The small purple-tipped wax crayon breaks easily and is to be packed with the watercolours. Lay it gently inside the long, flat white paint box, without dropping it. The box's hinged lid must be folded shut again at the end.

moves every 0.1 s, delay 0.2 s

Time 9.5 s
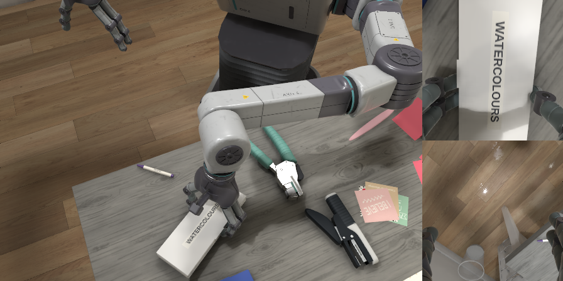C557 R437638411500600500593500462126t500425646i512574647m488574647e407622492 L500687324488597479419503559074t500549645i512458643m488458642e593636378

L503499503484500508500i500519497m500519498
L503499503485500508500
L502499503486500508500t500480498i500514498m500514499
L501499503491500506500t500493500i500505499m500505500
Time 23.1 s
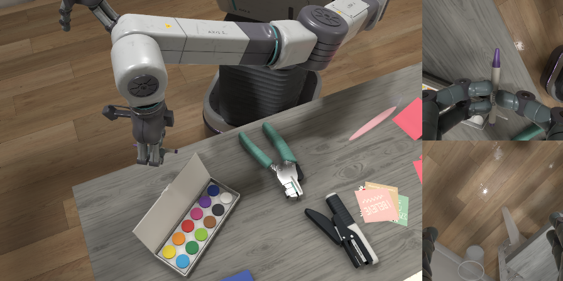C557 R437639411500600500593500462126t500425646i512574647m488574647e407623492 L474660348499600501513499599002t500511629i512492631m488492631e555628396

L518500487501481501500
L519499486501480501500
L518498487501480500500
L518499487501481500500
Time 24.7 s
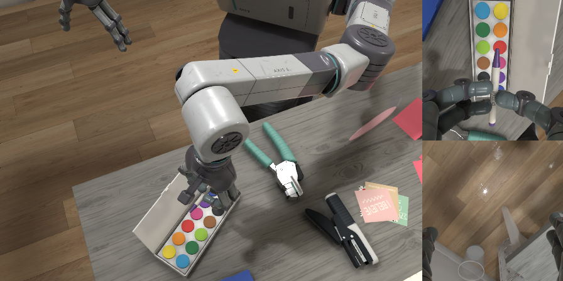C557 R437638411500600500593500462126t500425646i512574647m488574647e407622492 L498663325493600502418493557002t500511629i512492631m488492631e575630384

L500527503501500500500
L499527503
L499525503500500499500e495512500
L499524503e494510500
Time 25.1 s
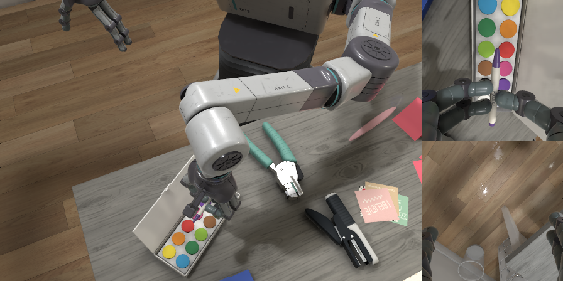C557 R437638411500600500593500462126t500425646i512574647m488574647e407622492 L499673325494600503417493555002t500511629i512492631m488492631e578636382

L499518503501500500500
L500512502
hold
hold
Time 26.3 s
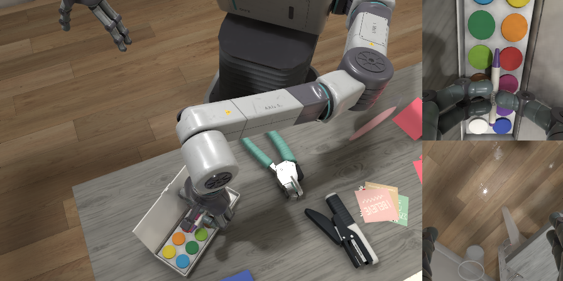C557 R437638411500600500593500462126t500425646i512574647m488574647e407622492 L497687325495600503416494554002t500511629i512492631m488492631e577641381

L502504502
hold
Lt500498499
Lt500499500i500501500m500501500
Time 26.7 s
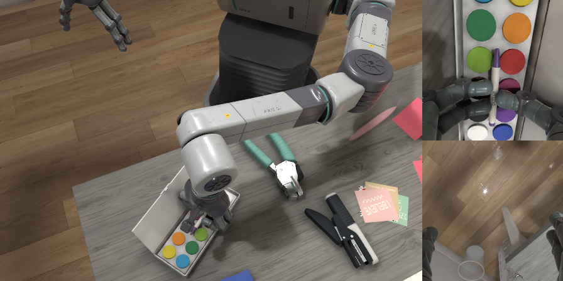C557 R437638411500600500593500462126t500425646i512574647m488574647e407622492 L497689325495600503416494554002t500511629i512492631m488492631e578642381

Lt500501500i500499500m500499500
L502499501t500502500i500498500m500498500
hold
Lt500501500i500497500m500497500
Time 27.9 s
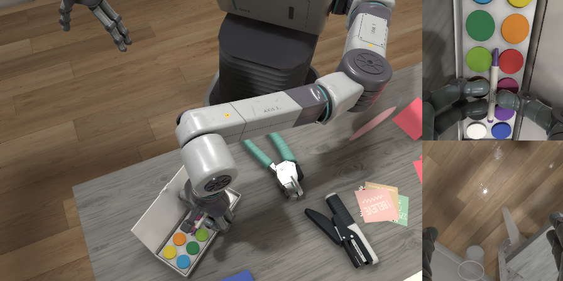C557 R437638411500600500593500462126t500425646i512574647m488574647e407622492 L497687325495600504416494554007t500512630i512488630m488489631e577642381

L494463520495501509500t500505500i500495500m500495500e520489496
L487463525495502511500t500509500i500492500m500491500e516489497
L478475526498502509500t500514501i500486500m500485500e500494501
L473491524502501506500t500512501i500488500
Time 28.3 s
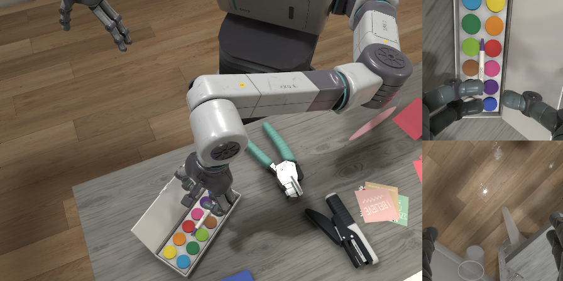C557 R437638411500600500593500462126t500425646i512574647m488574647e407622492 L495673330486599498417489555019t500519630i512482631m488483631e584637380

L477508517
L488519509501500502500
L502522500
L514516493t500500499
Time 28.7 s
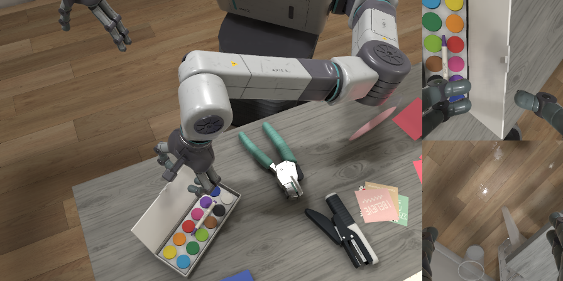C557 R437638411500600500593500462126t500425646i512574647m488574647e407622492 L485672339478598499419483557046t500532630i512469631m488469631e583636380

L520503490
L522491488
L523487486e508495499
L524490485e509496499
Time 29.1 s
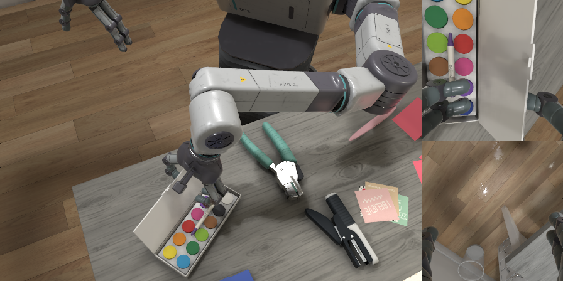C557 R437638411500600500593500462126t500425646i512574647m488574647e407622492 L490677335477597498419482556047t500533630i512469631m488469631e588641378

L526496484e510500498
L525502485
L524505486
L521508488
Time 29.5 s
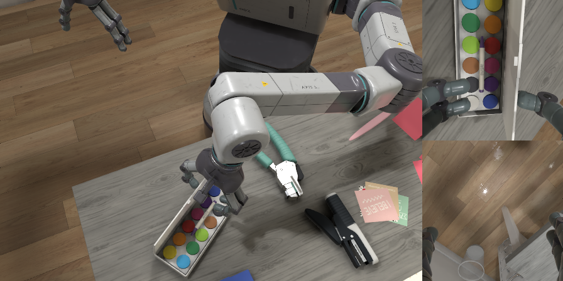C557 R437638411500600500593500462126t500425646i512574647m488574647e407622492 L499674329477597499419482557047t500532630i512469631m488469631e594639378

L517510490
L515511492
L512512494
L510512495
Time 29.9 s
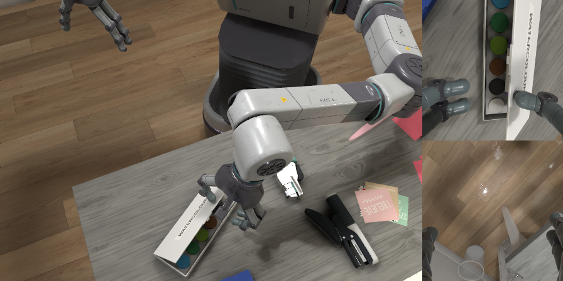C557 R437638411500600500593500462126t500425646i512574647m488574647e407622492 L507678324477597499420482557047t500532629i512469631m488469631e600641377

L506507498
hold
hold
hold
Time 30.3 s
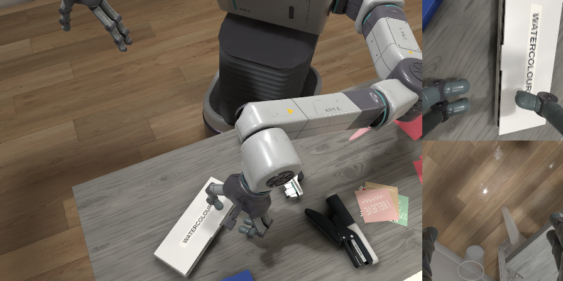C557 R437638411500600500593500462126t500425646i512574647m488574647e407622492 L510683322477597499420482557047t500532629i512469631m488469631e603644376

hold
hold
L500499501
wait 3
L503489501
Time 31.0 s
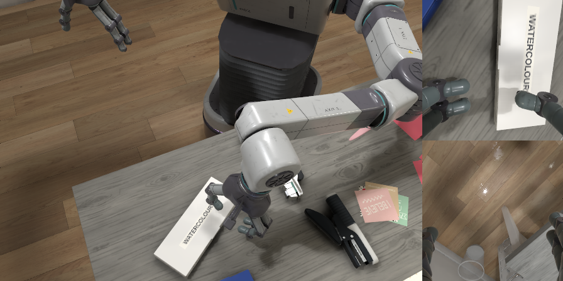C557 R437638411500600500593500462126t500425646i512574647m488574647e407622492 L510683322477597499419482557047t500532629i512469631m488469631e602644376

L506479503t500501501i500499501m500499501
L512468505e502486501
L518463507500500499500t500502502i500497503m500497503e506483502
L526463508t500506508i500496508m500495508
L531469511t500505508i500497503m500497503
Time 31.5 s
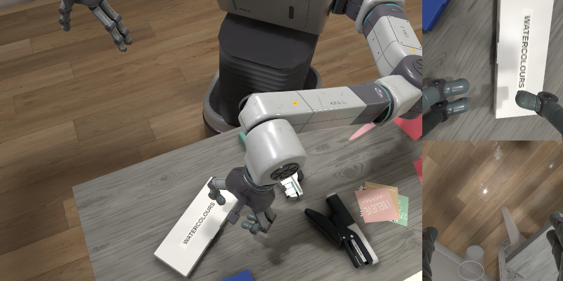C557 R437638411500600500593500462126t500425646i512574647m488574647e407622492 L512676323477597499420482557048t500533630i512468631m488468631e604641377

L535473511t500505507i500494508m500494508
L533477511500501500500t500503505i500498502m500498502
L526481509t500504505i500494508m500494508
L518487506t500510505i500494505m500494505
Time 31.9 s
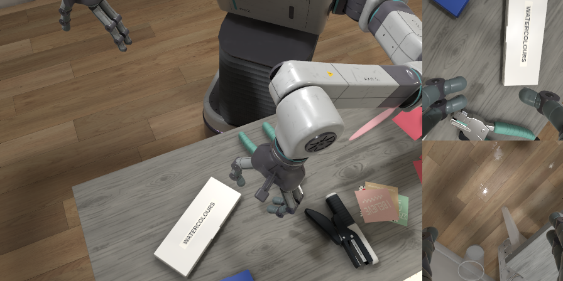C557 R437638411500600500593500462126t500425646i512574647m488574647e407622492 L524663326478598498419483557059t500539639i512463638m488463638e614636378

L509493503i500492505m500492505
Li500493502m500493502
Lt500503500
hold
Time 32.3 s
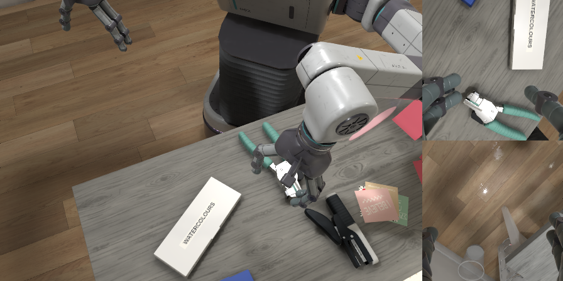C557 R437638411500600500593500462126t500425646i512574647m488574647e407622492 L532657329478597498420483557077t500548645i512454645m488454645e621635379

hold
hold
hold
hold
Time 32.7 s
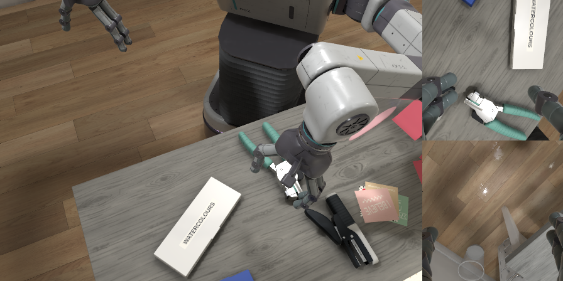C557 R437638411500600500593500462126t500425646i512574647m488574647e407622492 L532657329478598498420483557084t500551645i512450646m488450646e621635379

hold
hold
hold
hold
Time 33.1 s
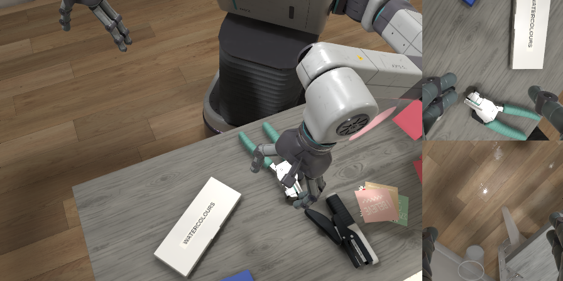C557 R437638411500600500593500462126t500425646i512574647m488574647e407622492 L532657329478598498420483557084t500551645i512450646m488450646e621635379

done
